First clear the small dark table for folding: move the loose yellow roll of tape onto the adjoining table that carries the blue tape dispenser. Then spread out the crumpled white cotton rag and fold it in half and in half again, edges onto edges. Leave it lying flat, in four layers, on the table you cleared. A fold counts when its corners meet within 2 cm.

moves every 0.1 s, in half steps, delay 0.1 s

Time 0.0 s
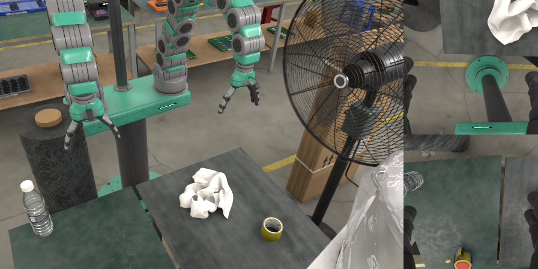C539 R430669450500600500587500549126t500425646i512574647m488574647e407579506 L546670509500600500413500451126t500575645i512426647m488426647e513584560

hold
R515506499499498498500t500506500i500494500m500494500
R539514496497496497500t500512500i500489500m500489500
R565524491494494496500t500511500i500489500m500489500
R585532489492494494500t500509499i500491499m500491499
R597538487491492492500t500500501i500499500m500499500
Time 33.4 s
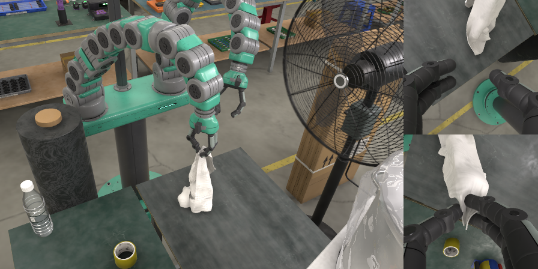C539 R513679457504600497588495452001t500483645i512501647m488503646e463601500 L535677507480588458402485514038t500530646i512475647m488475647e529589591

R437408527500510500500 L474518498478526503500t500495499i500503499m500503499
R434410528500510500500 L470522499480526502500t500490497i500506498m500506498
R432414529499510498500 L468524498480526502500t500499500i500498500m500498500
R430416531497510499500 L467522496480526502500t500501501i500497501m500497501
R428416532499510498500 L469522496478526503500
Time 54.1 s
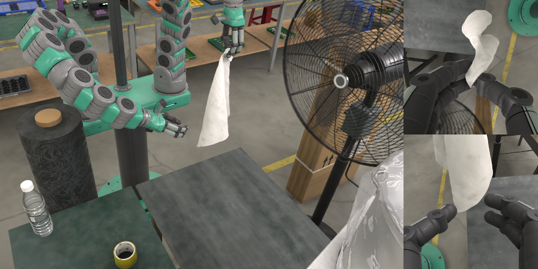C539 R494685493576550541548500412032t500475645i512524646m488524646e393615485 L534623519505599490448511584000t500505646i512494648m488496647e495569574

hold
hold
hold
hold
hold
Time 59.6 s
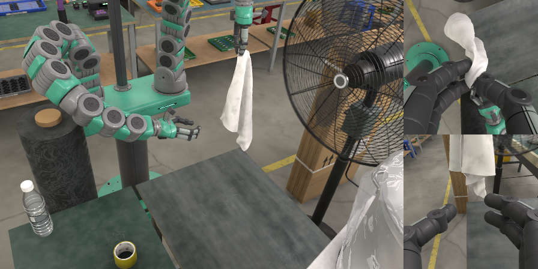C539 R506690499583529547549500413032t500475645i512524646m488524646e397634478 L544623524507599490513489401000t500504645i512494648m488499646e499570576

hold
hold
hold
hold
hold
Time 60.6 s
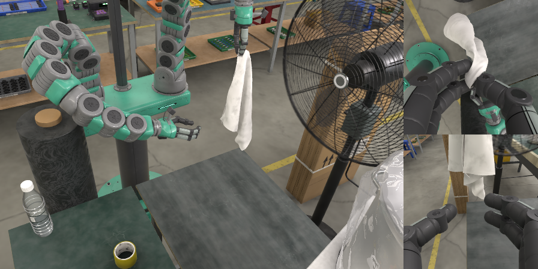C539 R506690499583529547549500413032t500475645i512524646m488524646e397634478 L544623524507599490513489401000t500504645i512494648m488499646e499570576

hold
hold
hold
hold
hold
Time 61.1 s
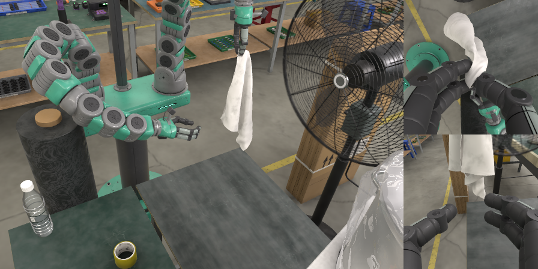C539 R506690499583529547549500413032t500475645i512524646m488524646e397634478 L544623524507599490513489401000t500504645i512494648m488499646e499570576

hold
hold
hold
hold
hold
R506496500501506502500 L502502493499496498500
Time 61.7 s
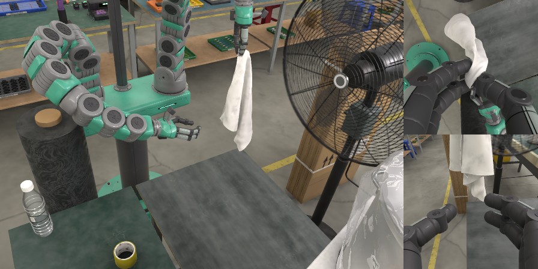C539 R506690499583529547549500413032t500475645i512524646m488524646e397634478 L544623524507599490513489401000t500504645i512494648m488499646e499570576

R513494500499514504500 L506502487497494499500
R518490503498522507500 L508504480496494499500
R523490501497526509500 L511504475496492499500
R527488499497530511500 L513504470493490498500
R530484501496532514500 L515504468493488498500
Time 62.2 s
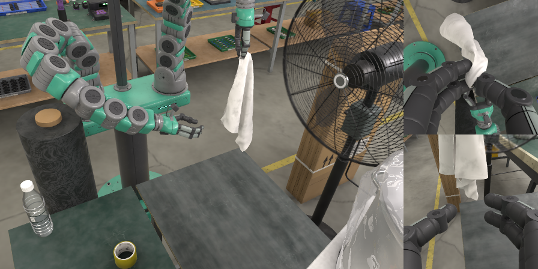C539 R510689499588534535536501407032t500475645i512524646m488524646e396631483 L545624520508599489518487402000t500504645i512494648m488499646e501571574

R530484503496534514500 L515504468493488498500
R532486500496536514500 L515506470493490498500
R532488502496536514500 L514508472493490498500
R531488504496536514500 L513506475493488498500
R531492504499536509500 L511504475494490500500
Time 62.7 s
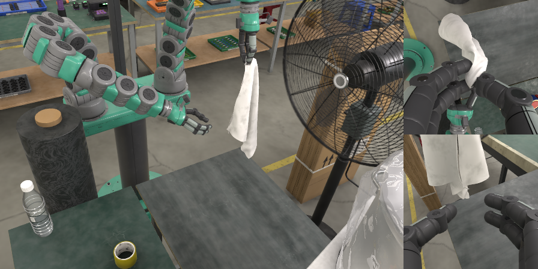C539 R518685498589545507507501400032t500475645i512524646m488524646e400624493 L549625512511598484527482405000t500503645i512494648m488499646e505573571

R532492506499536504500e536508526 L510504478496492499500
R534494508501538504500e545508527 L510504478496494499500
R536494507501538504500e559502531 L508504480496494499500
R535498510501538504500e568496534 L509504482496496499500
R533500512499536504500e575488541 L507502483496496499500
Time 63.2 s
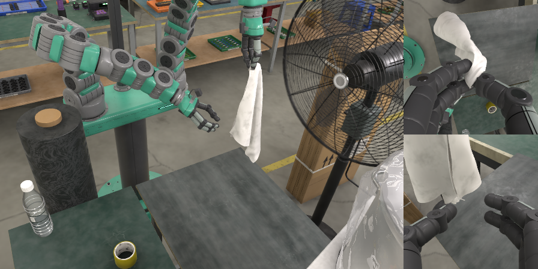C539 R526683499584551480476501403032t500475645i512524646m488524646e411623501 L552627506512597481533478408000t500503645i512494648m488499646e508575568

R531500511499534503500e578480544 L508502485497494499500
R528500510501530502500e574476545 L506502487497494499500
R523500507501524502500e562478541 L505502490
R518498503499518503500e547482533 L502502493497498499500
R509500503498510501500e527492518 L501502496
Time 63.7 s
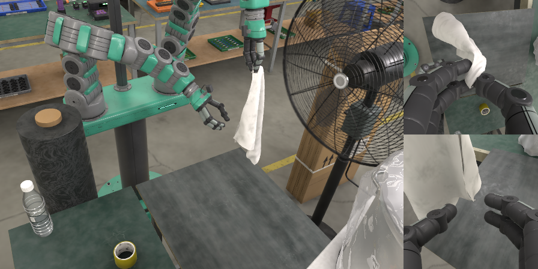C539 R533683500574553458450501413032t500475645i512524646m488524646e428617511 L554627503514597479537476410000t500503645i512494648m488499646e510577567

L499500498
hold
R502500499
hold
hold
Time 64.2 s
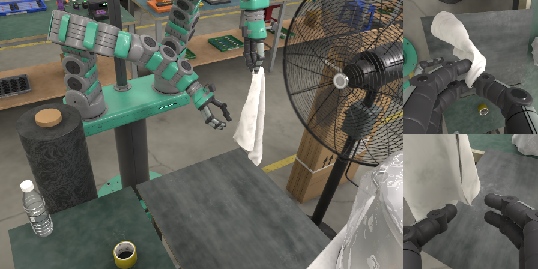C539 R534683501572553455447500415032t500475645i512524646m488524646e432616513 L554627502514597479537475411000t500503645i512494648m488499646e509577567

hold
hold
hold
hold
hold
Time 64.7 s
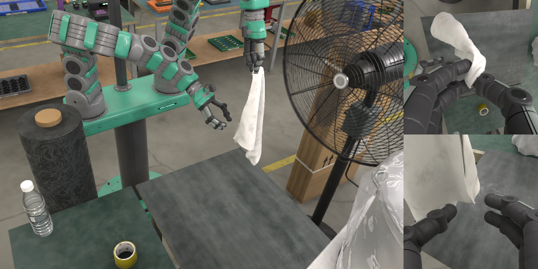C539 R534683500572553455447500415032t500475645i512524646m488524646e432616513 L554627502514597479537475411000t500503645i512494648m488499646e509577567

hold
hold
hold
hold
hold
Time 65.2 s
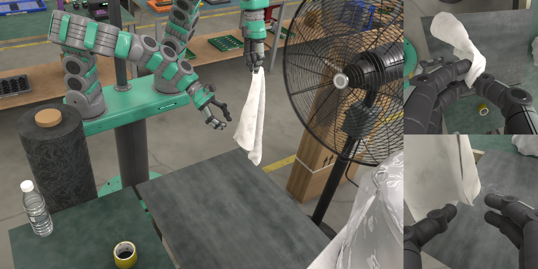C539 R534683500572553455447500415032t500475645i512524646m488524646e432616513 L554627502514597479537475411000t500503645i512494648m488499646e509577567

hold
hold
hold
hold
hold
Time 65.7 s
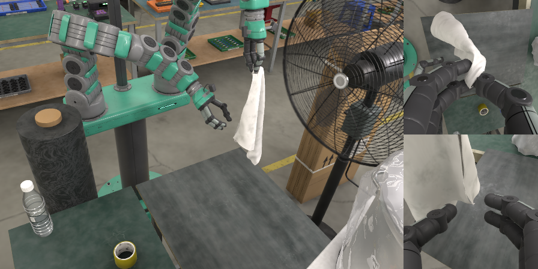C539 R534683500572553455447500415032t500475645i512524646m488524646e432616513 L554627502514597479537475411000t500503645i512494648m488499646e509577567

hold
hold
hold
hold
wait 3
R508512493500506500500e522496510
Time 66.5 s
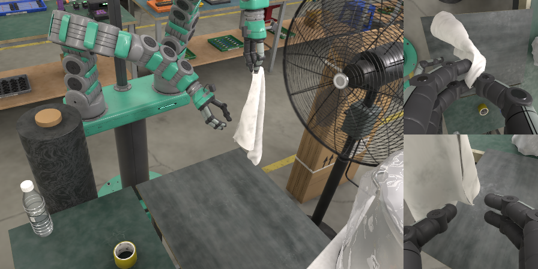C539 R534683500572553455447500415032t500475645i512524646m488524646e432616513 L554627502514597479537475411000t500503645i512494648m488499646e509577567

R519524487500512500500e544496519
R527530485500514500500e554508516
R528528482500516500500
R527524485500514500500
R526518489500510500500
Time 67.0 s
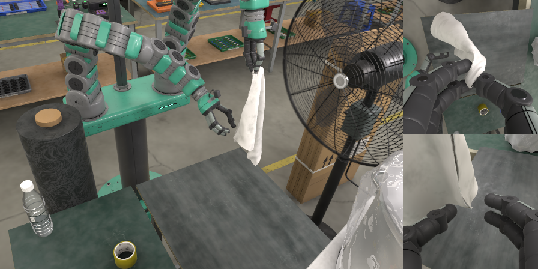C539 R539689497567553448439500421032t500475645i512524646m488524646e441618516 L554627502514597479537475411000t500503645i512494648m488499646e509577567

R525512494500506500500
R524510496500504500500
R523506492499504498500
R520504485
R516502480
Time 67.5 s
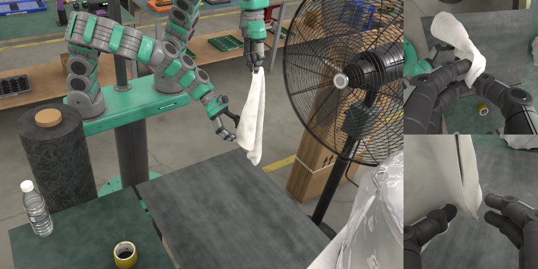C539 R545692495564553445434500424032t500475645i512524646m488524646e450621518 L554627502514597479537475411000t500503645i512494648m488499646e509577567

R512504479
R506504487
hold
R500500500
hold
